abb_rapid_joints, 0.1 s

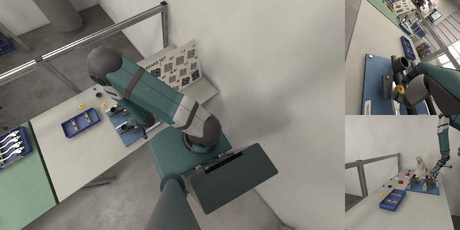R joints -40 56 138 -52 -16, 337 242 89, 14 -10 -98, 60 80 0, 9, tips 16 28 124, 15 61 125, 7 44 66. Torso joints 857. Base. Head -25 68. Camera -8 149 934, 34 -16 -93, -42 -91 0
MoveAbsJ [-40.4,56.1,138.1,-52.5,-16.3], vmax, fine, tool0;
g_MoveTo 9.3;
Set_thumb [15.8,28.2,124.0];
Set_index [15.4,61.2,125.1];
Set_middle [6.5,43.9,65.8];
Set_torso [857.4];
Set_base [0.0,0.0,0.0];
Set_head [-25.1,68.1];

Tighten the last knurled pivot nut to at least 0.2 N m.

MoveAbsJ [-39.8,55.7,138.1,-51.6,-12.4], vmax, fine, tool0;
g_MoveTo 0.0;
Set_thumb [19.8,66.7,106.0];
Set_index [23.4,24.1,104.1];
Set_middle [6.5,43.8,63.8];
Set_base [0.1,0.0,0.0];
